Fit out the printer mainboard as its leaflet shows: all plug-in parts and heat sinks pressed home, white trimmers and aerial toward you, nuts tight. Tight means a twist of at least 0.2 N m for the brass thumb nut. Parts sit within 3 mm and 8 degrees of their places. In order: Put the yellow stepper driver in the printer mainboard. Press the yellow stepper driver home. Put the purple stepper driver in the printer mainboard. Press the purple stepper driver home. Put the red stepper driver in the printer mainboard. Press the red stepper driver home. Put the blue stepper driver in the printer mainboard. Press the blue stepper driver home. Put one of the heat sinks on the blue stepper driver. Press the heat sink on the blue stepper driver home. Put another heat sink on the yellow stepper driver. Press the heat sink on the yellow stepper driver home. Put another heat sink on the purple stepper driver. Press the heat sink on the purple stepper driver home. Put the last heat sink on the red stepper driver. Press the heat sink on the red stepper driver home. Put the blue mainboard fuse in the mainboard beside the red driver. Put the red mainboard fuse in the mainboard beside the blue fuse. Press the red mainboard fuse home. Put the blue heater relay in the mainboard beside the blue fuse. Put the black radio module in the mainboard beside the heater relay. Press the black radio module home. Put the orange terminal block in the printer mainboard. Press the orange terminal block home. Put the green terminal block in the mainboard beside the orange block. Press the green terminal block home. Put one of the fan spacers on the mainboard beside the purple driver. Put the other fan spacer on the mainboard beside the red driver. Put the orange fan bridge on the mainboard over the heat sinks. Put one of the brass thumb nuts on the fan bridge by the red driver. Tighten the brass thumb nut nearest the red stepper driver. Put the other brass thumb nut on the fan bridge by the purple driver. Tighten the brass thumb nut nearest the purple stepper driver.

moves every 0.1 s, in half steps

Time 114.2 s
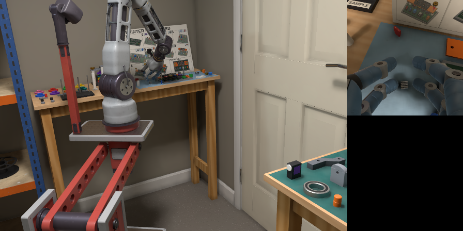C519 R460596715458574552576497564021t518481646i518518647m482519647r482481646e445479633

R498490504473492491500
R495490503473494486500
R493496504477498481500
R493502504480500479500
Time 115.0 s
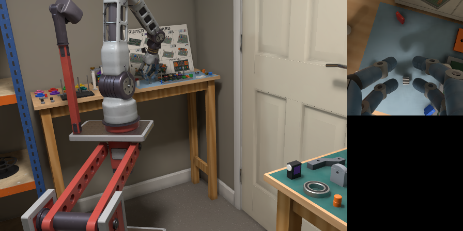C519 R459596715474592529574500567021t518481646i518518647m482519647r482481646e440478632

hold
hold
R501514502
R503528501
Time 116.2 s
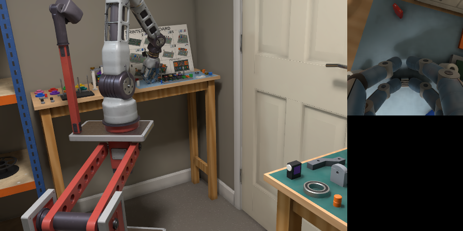C519 R459601715474592529574499567004t518489646i518509647m482512648r482486647e442479636

R498502501t500504500i500494499m500499499r500500499
Rt500504500i500496500r500500499
R500498500t500504500
R500486500t500503500i500499500
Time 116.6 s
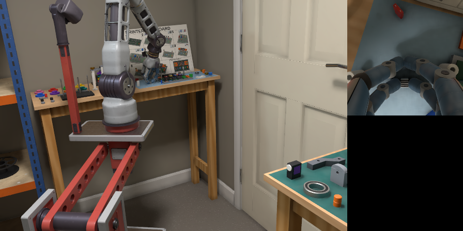C519 R459601715474592529574500567000t518492647i518506647m482512647r482485647e442479636

R500468500498502501500t500503498i500494497m500494498r500506498
R500442500496504500500i500494497
R501426502493508497500t500503498i500493497m500493498r500506498
R506434506488516496500m500494498
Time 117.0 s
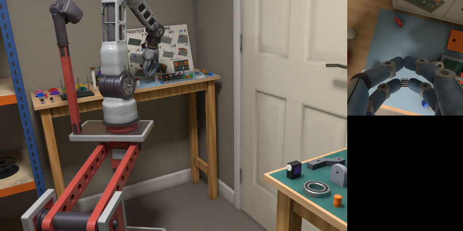C519 R459588716476593527577501564000t518492646i518505646m482511647r482486646e438478629

R512452512482526494500t500504499
R522468517481530493500
R529478520482532490500
R532490522484532489500t500503499i500495498
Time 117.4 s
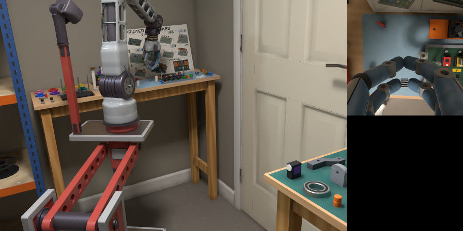C519 R465582719488598518590503544000t518492647i518505647m482511647r482486646e438478630

R533496524487532487500
R535500523491534485500
R531500521494538487500
R520500514496564498500t500503498
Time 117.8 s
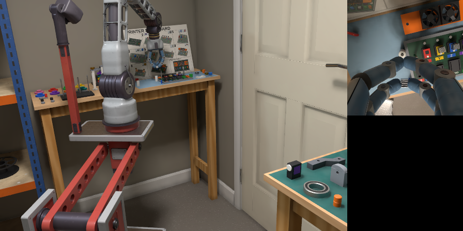C519 R472582724501599513599497517000t518492647i518505647m482511647r482486646e439479636

R508500505498594508500
R500500500501608513500
R501500502503604512500
R512500509504578502500i500496498
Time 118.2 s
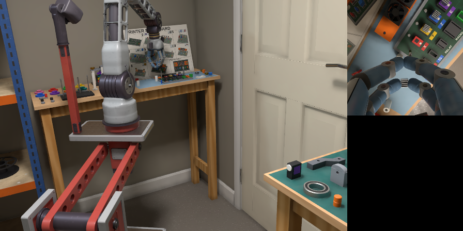C519 R473582724503599513583505445000t518492646i518505647m482511647r482486646e440479637

R524500516501548490500t500503499
R530500519501532486500
R531502521504530484500
R529504520507528484500
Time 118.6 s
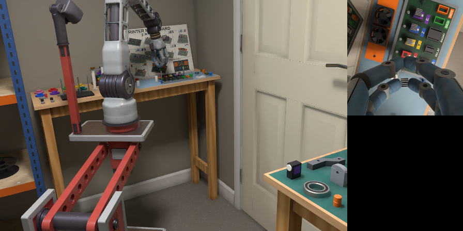C519 R480582729517598512567498425000t518492646i518505646m482511647r482486646e440480640

R528508518507528484500t500502499
R525514515510528485500
R522522513511528484500
R515532510512526486500
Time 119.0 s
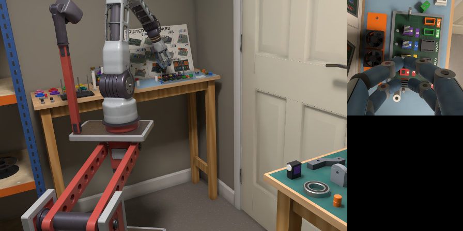C519 R486585732530594514549497413000t518492646i518505646m482511647r482486646e441481643

R509538506512522488500
R504536502508512493500
R500530500502504496500
R500518500
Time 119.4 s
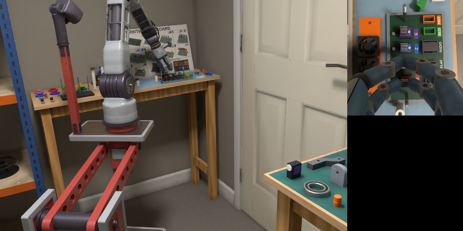C519 R487593733536592516542499409000t518492646i518505646m482511647r482486646e441482647

hold
hold
hold
hold
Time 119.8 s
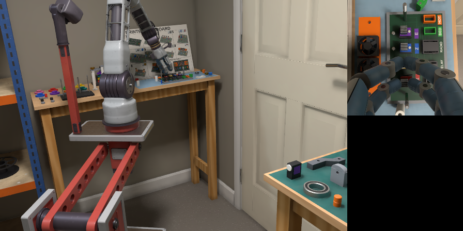C519 R487593733536592516542499409000t518492646i518505646m482511647r482486646e441482648

hold
hold
hold
hold
hold
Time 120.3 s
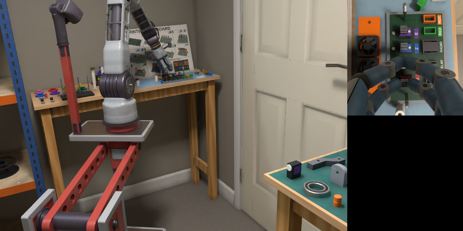C519 R487593733536592516542499409000t518492646i518505646m482511647r482486646e441482648

hold
hold
R499506498501500495500
R496510498501502490500
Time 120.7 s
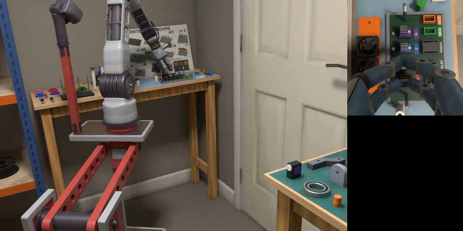C519 R487593732537591516542499409000t518492646i518505646m482511647r482486646e441482648

R497510499
R500508500
R500506500
R500504500
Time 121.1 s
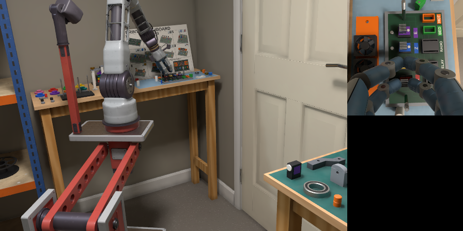C519 R486595732540590516541498409000t518492646i518505646m482511647r482486646e441482649

R500504500
hold
R500502500
hold
Ri500497498
Rt500499499i500501499m500497499r500504499
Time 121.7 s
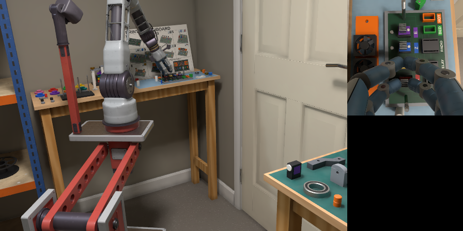C519 R486595732540590516541498409000t518492646i518505646m482511646r482486646e441482649

Rt500493500i500509500m500502500r500499500
Rt500490500i500513501m500506500r500497500
Ri500512501m500506500r500497500
hold
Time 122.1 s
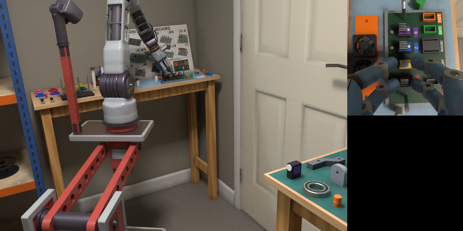C519 R486595732540590516541498409019t518482646i518517647m482516647r482484646e441482649

Rt500499500i500502500
hold
Rt500501500
hold
Ri500499500
R500496500
R500482500
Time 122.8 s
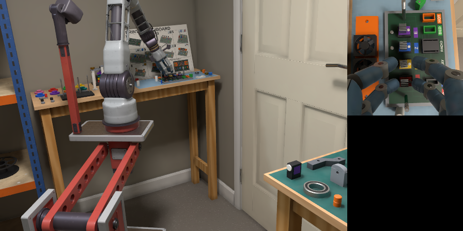C519 R486595732540590516541498409019t518483646i518517647m482517647r482483646e441482649

R499470503i500498500m500498500r500501500
R499478503t500504500i500495500m500495500r500504500
Ri500495500m500495500
R500502500t500504500i500495500m500495500r500505500
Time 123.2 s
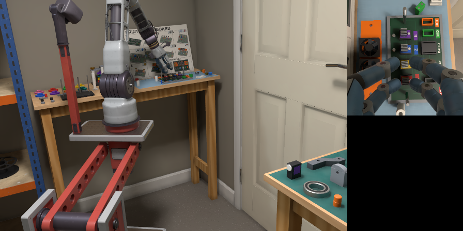C519 R486591733540590516541498409011t518486646i518513647m482513647r482486646e440482647

R500504500t500504501i500495500m500495500r500505500
R500504500t500504501i500495500m500495500r500505500
R500504500t500504500i500495500m500495500r500505500
R500504500t500506500i500495500m500494500r500505500
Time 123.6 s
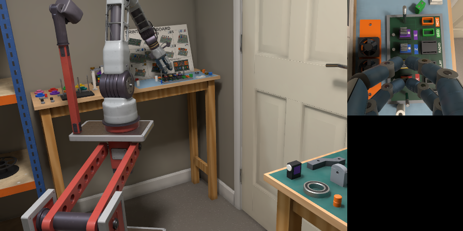C519 R486592733540590516541498409000t518491647i518507647m482507647r482492647e440482647

R500504500t500506500i500496500m500496500r500505500
R504512502t500507497i500490495m500490495r500510495
R507522503t500508495i500485492m500485492r500514492
R505522501t500501498i500495497m500494497r500505497
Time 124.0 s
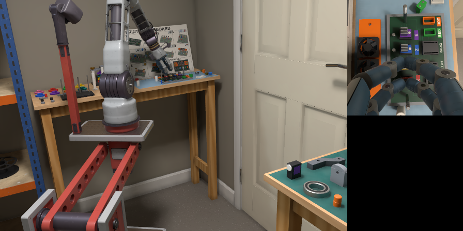C519 R487593733540590516542498409000t518494646i518505646m482508646r482492646e441482648

R505518501
R502506499i500497498
R497494499t500502499
R497480499
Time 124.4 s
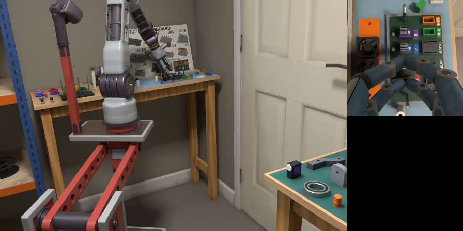C519 R486592733540590516541497409000t518493646i518506646m482507647r482492646e440482648

R499470498
R499480498
hold
hold
hold
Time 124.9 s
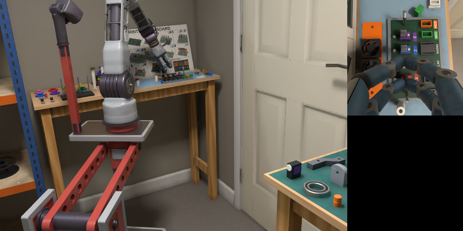C519 R486589733540590516541498409000t518493646i518506646m482506646r482493646e440481646

R500488500t500500499i500498499m500497498r500502499
R499478498500498500500t500494500i500506500m500505500r500495500
R498472489496492500500t500488501i500514501m500513501r500488501
R497472480490484499500t500488501i500515501m500515501r500486501
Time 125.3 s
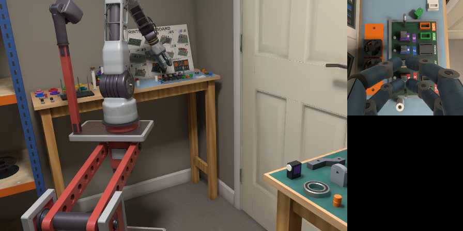C519 R486585732540591516544496410008t518486646i518511646m482511646r482489646e439481643

R495480473486478499500
R495488468484474500500
R494494466484474500500
R493498465484474500500
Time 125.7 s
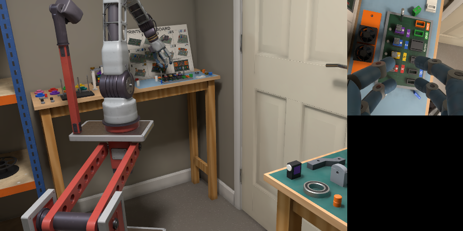C519 R485582725537592513559487421026t518479647i518521647m482522647r482479647e438479637

R493500465484474500500
R495498468481468500500
R497500480475442497500
R499502494465414493500
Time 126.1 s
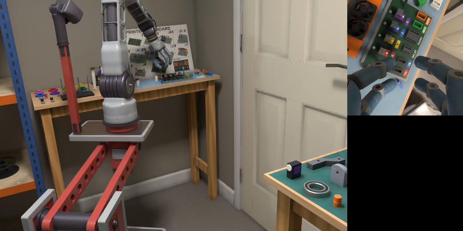C519 R484582719535593510580476445027t518479647i518521647m482522647r482478647e437478633

R500500500462400491500
R500500500460396489500
R500500500462396488500
R498500501463396490500
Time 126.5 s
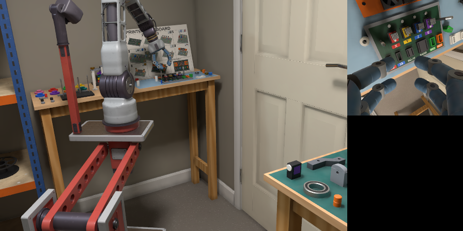C519 R484582718535593509590464523027t518479647i518521647m482522647r482478647e437478633

R500500500462396491500
R501500497462402491500
R498500485471428494500
R495502473481456500500
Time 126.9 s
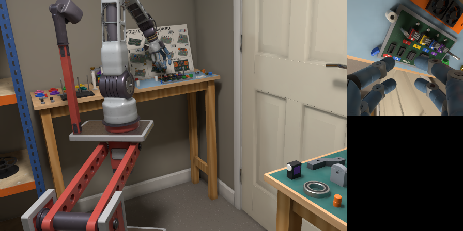C519 R483582717534594509551474582027t518479647i518521647m482522647r482478647e437478632

R494506466485470502500
R492514467485474502500
R495520473486474504500
R496528479486472504500
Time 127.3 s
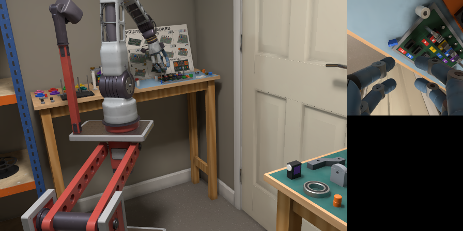C519 R482585710531595505532484593027t518479647i518521647m482522647r482478647e436478629

R498536489488476503500
R499540494490482503500
R501536497494490501500
R500528500
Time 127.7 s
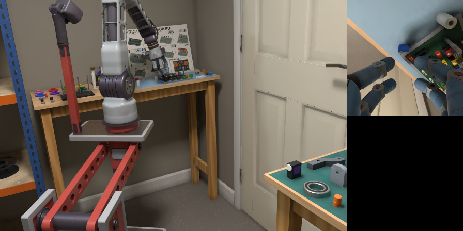C519 R482592708529596503519492598027t518479647i518521647m482522647r482478647e438478633

R498516501500498500500
hold
hold
hold
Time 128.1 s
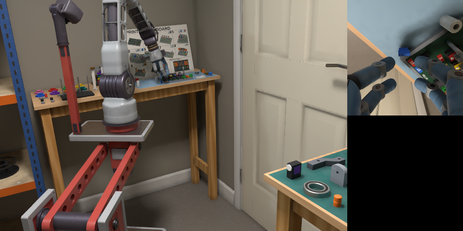C519 R481594709529596503518492598027t518479647i518521647m482522647r482478647e438479634

R502516499
R503530501
R501528502
R500516500t500502500i500498500m500497500r500502500
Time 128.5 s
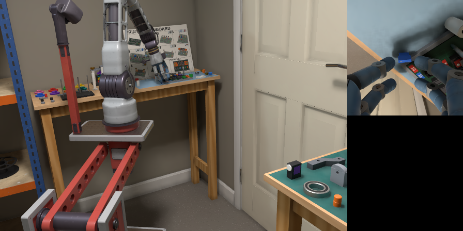C519 R482599709529596503518492598026t518479647i518521647m482522647r482478647e439479637

R500508500t500506500i500495500m500494500r500506500
R500504500i500495500
Rt500506500i500495500m500494500r500506500
Rt500506500i500495500m500494500r500506500
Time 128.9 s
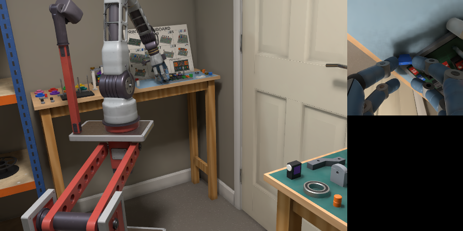C519 R482600709529596503518492598017t518485647i518517647m482515647r482485647e439479638

Rt500500499i500499500m500494500r500506500
Rt500499499m500494499r500506499
R500500500i500499499m500494499r500506499
R500488500m500494500r500505500
